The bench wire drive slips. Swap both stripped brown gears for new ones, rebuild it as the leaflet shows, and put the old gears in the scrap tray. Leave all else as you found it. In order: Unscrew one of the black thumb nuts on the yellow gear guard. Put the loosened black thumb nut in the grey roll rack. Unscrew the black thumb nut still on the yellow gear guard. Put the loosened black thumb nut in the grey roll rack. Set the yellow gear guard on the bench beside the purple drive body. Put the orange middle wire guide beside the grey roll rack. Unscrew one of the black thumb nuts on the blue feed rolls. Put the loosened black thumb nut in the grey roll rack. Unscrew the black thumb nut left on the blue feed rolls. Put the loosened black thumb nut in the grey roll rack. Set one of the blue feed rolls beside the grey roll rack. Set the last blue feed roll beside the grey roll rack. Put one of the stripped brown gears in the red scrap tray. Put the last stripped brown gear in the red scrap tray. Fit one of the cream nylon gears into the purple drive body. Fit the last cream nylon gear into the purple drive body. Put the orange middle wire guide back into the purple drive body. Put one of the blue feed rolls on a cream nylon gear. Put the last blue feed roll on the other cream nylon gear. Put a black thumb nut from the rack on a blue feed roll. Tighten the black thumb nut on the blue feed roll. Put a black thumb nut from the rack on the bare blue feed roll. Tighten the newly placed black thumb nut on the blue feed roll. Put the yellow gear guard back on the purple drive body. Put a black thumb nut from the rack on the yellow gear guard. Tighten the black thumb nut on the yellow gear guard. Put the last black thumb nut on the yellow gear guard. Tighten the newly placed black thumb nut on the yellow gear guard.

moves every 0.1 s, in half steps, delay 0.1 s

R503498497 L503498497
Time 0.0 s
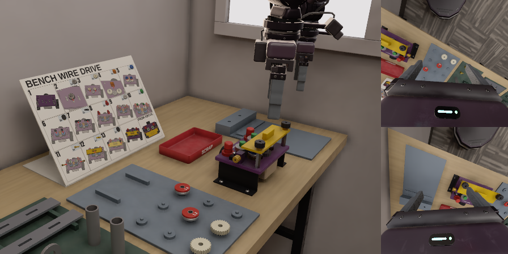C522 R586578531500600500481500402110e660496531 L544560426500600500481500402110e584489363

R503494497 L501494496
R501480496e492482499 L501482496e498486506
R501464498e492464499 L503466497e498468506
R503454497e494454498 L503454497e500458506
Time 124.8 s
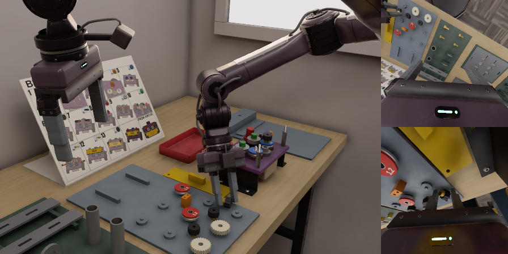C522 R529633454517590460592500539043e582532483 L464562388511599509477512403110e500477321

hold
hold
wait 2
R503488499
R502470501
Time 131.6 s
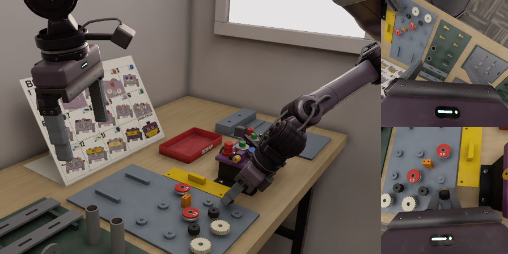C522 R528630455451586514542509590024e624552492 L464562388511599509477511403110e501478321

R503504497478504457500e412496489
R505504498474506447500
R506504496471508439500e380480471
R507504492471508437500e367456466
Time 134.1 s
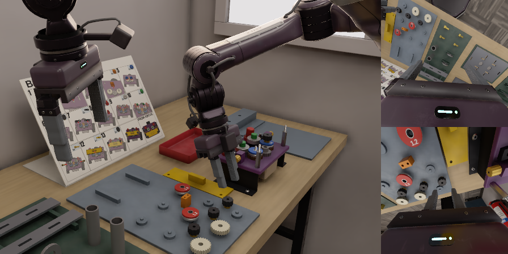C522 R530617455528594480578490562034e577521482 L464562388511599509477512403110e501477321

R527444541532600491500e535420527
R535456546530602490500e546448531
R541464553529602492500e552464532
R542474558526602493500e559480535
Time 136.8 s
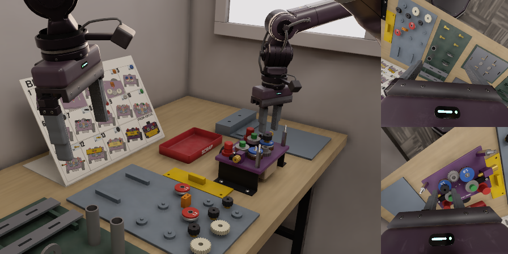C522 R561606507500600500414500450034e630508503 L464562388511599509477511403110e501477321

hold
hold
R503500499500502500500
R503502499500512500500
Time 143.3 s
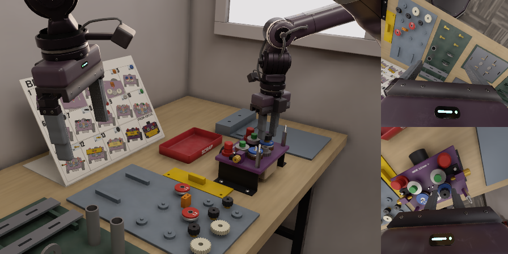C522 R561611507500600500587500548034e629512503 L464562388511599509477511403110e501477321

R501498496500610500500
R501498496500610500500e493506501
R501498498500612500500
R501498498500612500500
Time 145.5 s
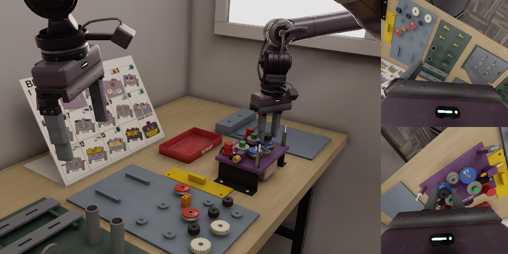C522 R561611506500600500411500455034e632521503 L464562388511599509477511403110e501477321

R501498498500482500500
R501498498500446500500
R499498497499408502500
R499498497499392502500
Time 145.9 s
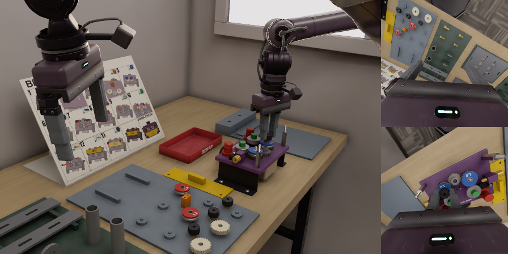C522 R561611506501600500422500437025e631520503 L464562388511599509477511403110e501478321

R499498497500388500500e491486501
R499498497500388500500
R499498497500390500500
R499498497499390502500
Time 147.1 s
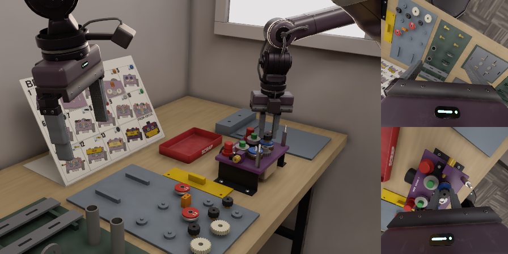C522 R561611507500600500598500521024e630513503 L464562388511599509477511403110e501477321

R500498496500388500500e487484499
R500498496498390499500
R500498496498390499500
R500498496500388500500
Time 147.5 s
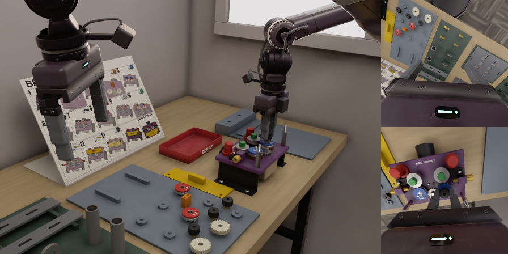C522 R561611507500600500557500582024e629511503 L464562388511599509477511403110e501478321

R500498496500388500500
R501498496500390500500e486484499
R501498498500388500500
R501498498500388500500
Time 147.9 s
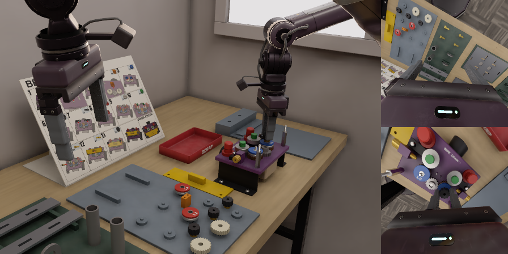C522 R561610507500600500475500597024e628508503 L464562388511599509477511403110e501478321

R501498498500390500500
R501498498500388500500e484484498
R501498498500396500500
R501498498500438500500
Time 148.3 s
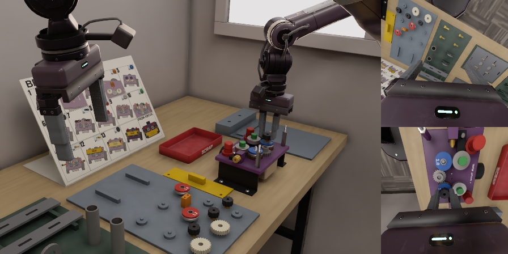C522 R561610506500600500410500544024e626505503 L464562388511599509477511403110e501477321

R501498498500480500500
R501498498500496500500
hold
hold
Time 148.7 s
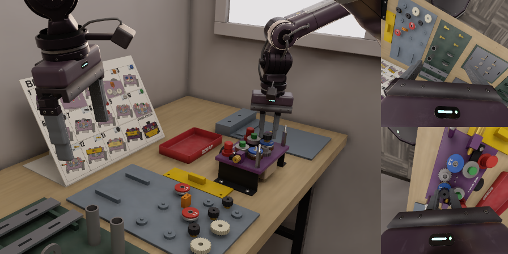C522 R561610506500600500401500517024e626504503 L464562388511599509477511403110e500477321

R501498498500502500514
R501498498500504500510
R501498498500508500500
R501498498500520500500
R503498499500556500500
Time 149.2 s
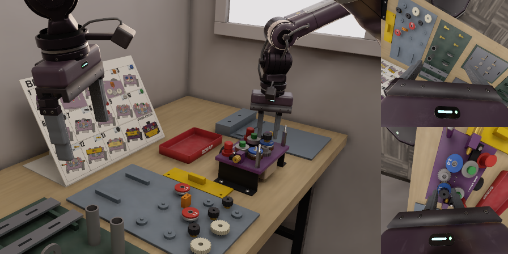C522 R561610506500600500402500520039e626504503 L464562388511599509477511403110e501477321

R503500499500592500500
R503500497500608500500e496510500
R505498498500610500500
R503496499500610500500
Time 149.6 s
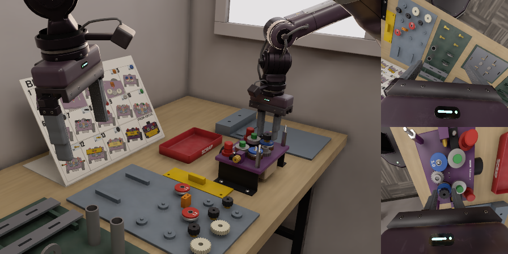C522 R561611506500600500431500573034e627506503 L464562388511599509477511403110e501478321

R503498499500612500500
R501498498500612500500
R501498498500610500500
R501498498502610501500e496508500 Le499498508
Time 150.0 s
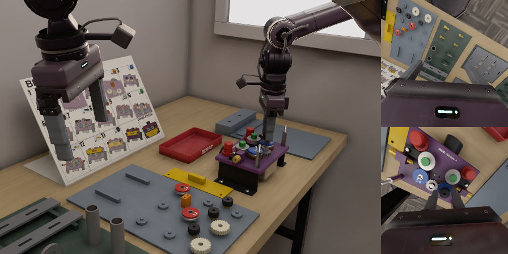C522 R561610506500600500510500599034e628510503 L464562388511599509477511403110e501478321

R503498499502612501500
R501498498500612500500
R503500497500612500500
R501498496500610500500e496508500
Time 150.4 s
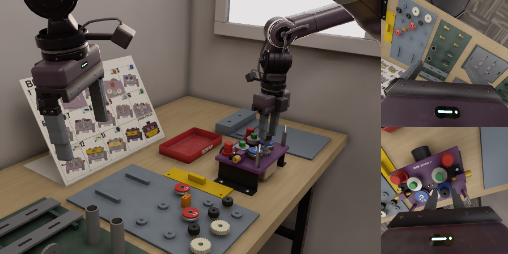C522 R561610507500600500582500557034e629512503 L464562388511599509477511403110e501477321

R501498498500610500500
R501500498500610500500
R503500499500612500500
R503498499500612500500
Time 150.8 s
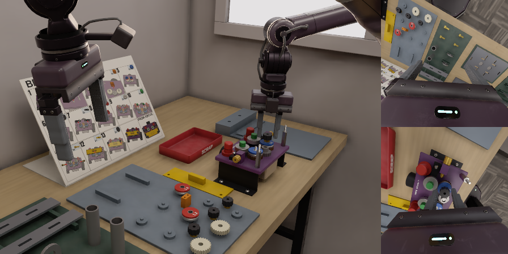C522 R561610506500600500597500476034e630515503 L464562388511599509477511403110e501477321

R503498499500610500500e496504500
R501498498500610500500
R501498498500612500500
R501500498500612500500
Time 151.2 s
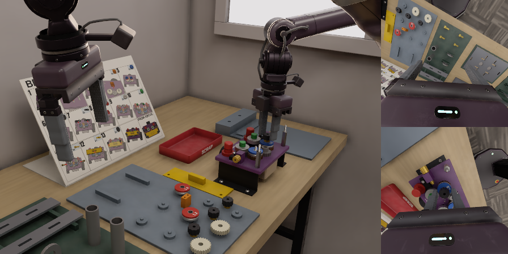C522 R561610506500600500545500411034e631517503 L464562388511599509477511403110e501478321

R501500498500610500500
R501498498500610500500e494504500
R501498498500612500500
R501496498500612500500
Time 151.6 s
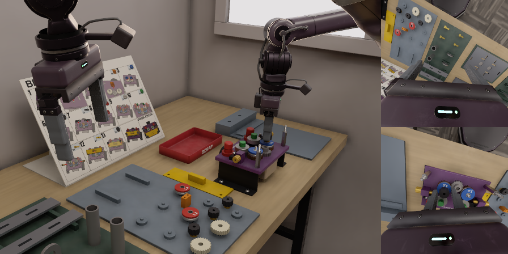C522 R561610506500600500462500408034e631519503 L464562388511599509477511403110e501477321

R501498498500602500500
R500498500500562500500
R501500498500522500500
hold
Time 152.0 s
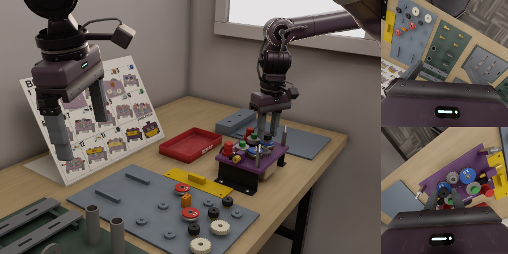C522 R561610507500600500411500454034e631521503 L464562388511599509477511403110e501477321

hold
R503498499500498500486
R503498499500496500500
R503498499500492500500
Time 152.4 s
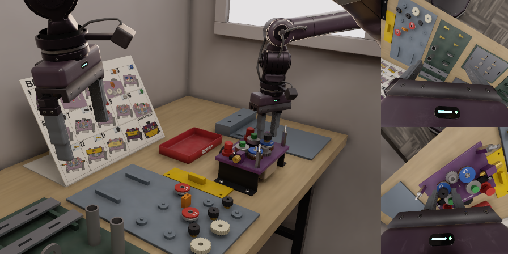C522 R561610507500600500410500456034e631521503 L464562388511599509477511403110e501477321

R503498497500480500500
R503498497500444500500
R501498496500408500500e491490501
R499498497500392500500
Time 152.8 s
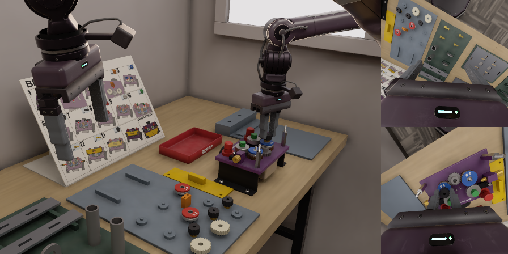C522 R561610507500600500422500437025e632520503 L464562388511599509477511403110e501477321

R499500497499390502500
R499500497499388502500e488490502
R499500497500388500500
R499500497500388500500
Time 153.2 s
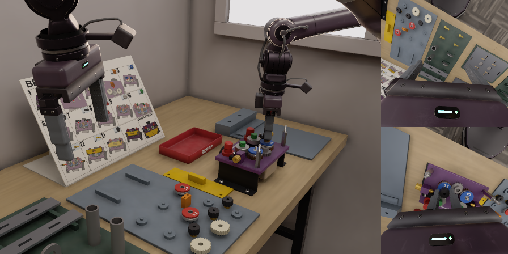C522 R561610507500600500496500400024e631518503 L464562388511599509477511403110e501477322

R499498497500390500500
R499498497500390500500
R501498498500388500500e487486501
R501498498500388500500
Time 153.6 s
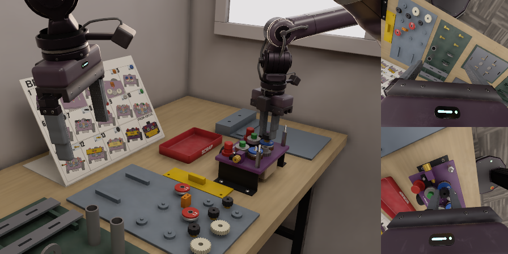C522 R561610507500600500580500440024e630515503 L464562388511599509477511403110e501477322

R501498496500390500500
R501498496500388500500
R501498496500388500500e491488501
R501498496500388500500
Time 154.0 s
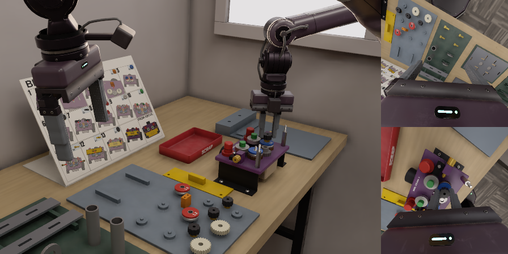C522 R561610507500600500599500511024e630514503 L464562388511599509477511403110e501477321

R501498498500388500500
R501498498500390500500
R501498498500390500500e489484500
R501498498500388500500
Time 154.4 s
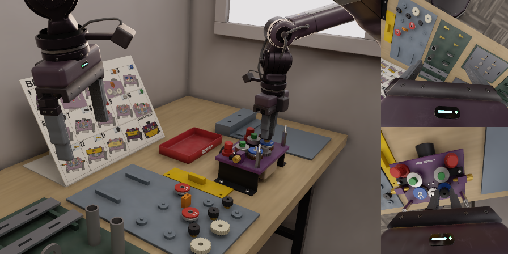C522 R561610507500600500557500582024e629511503 L464562388511599509477511403110e501477321

R501500498500388500500
R501500498500390500500
R501500498500388500500e486484499
R501500498500388500500
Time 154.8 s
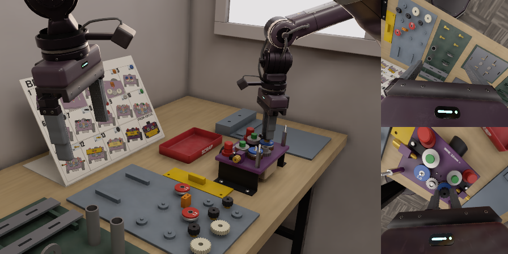C522 R561610507500600500475500597024e628509503 L464562388511599509477511403110e501477321

R501498498500390500500
R501498498500390500500
R501498498500396500500
R501498498500436500500e484488498
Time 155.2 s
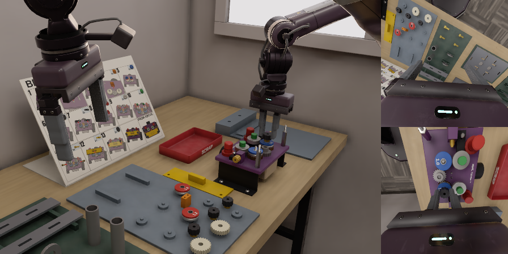C522 R561610507500600500410500544024e627505503 L464562388511599509477511403110e501477322

R501498498500478500500
hold
hold
R501500496500502500514
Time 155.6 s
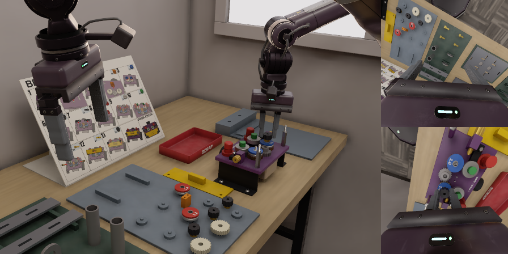C522 R561610507500600500401500516024e626503503 L464562388511599509477511403110e501477321

R501500496500506500510
R501500496500510500500
R501500498500518500500
R501498498500556500500
